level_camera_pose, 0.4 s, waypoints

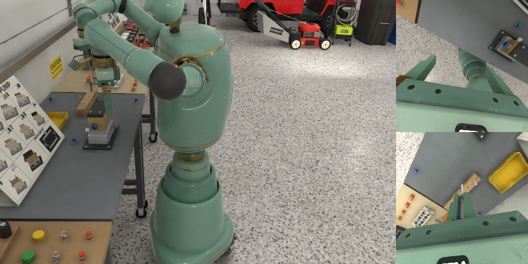R -461 481 1445, 1 100 0, -56 1 -83, 9. L -268 445 968, 0 100 0, -30 0 95, 110. Base. Camera 1567, 2 49 87, 100 -4 0
R385620611501600500444501417009 L433611492500600500470500595110 B500500500

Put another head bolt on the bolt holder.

R378625624500600501414501448004
